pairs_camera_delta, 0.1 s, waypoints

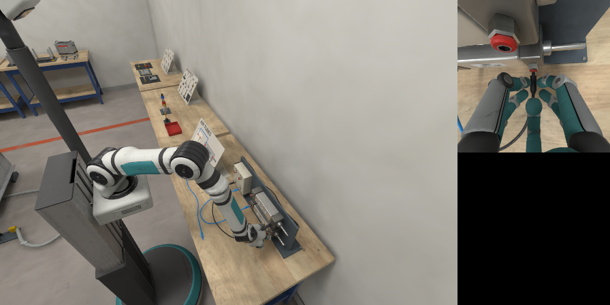R 163 428 1057, 41 40 82, -41 88 -23, 25, tips 0 -22 146, 21 -7 147, 11 14 146, 12 -17 93, -18 -6 147. Base. Camera 1090, 1 -76 -65

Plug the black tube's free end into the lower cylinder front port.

position x=+1 y=+0 z=+1 rotation rx=-0.1 ry=-0.6 rz=+0.0 grip=+1 thumb thumb_x=+0 thumb_y=+0 thumb_z=+0 index index_x=+0 index_y=+0 index_z=+0 middle middle_x=+0 middle_y=+0 middle_z=+0 ring ring_x=+0 ring_y=+0 ring_z=+0 little little_x=+0 little_y=+0 little_z=-1
